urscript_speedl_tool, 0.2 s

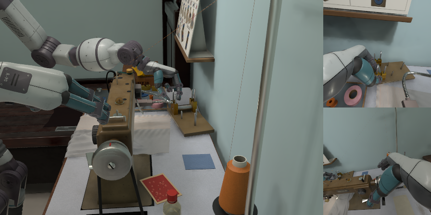R -185 241 536, 14 71 69, 98 0 -20, 119, tips 21 -14 152, 30 130 154, 6 130 155. L 35 469 1135, 25 81 -53, -93 6 -35, 13, tips 22 -35 153, 23 -82 155, 8 -54 90. Base. Camera 547, -1 41 91, 100 2 0

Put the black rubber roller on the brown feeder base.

speedl(in_tool([0.000, 0.000, 0.000, 0.00, 0.00, 0.00]), a=5) # right
rq_move(0) # right
set_thumb([0.000, 0.000, 0.000]) # right
set_index([0.000, 0.000, 0.000]) # right
set_middle([0.000, 0.000, 0.000]) # right
speedl(in_tool([-0.090, 0.048, -0.104, -0.06, -0.74, 0.17]), a=5) # left
rq_move(228) # left
set_thumb([0.000, 0.000, 0.000]) # left
set_index([0.000, 0.000, 0.000]) # left
set_middle([0.001, -0.001, 0.005]) # left
set_base([0.000, 0.000, 0.00])
